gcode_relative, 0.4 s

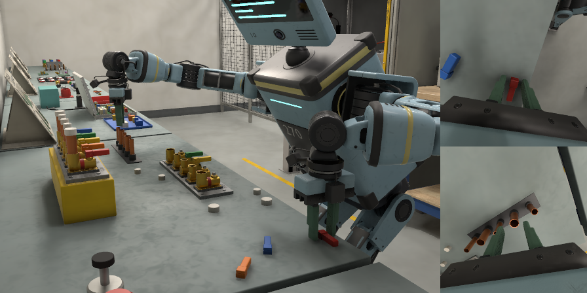R 577 -442 106, 0 0 -100, -32 -95 0, 40. L 358 439 14, 0 0 -100, -100 2 0, 32. Base. Camera 877 1118 408, -39 -89 -25, -91 40 -1

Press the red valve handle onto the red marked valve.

T2 G91 G1 X0.2 Y0.0 Z-0.2 A0.0 B0.0 C0.0 S23.0
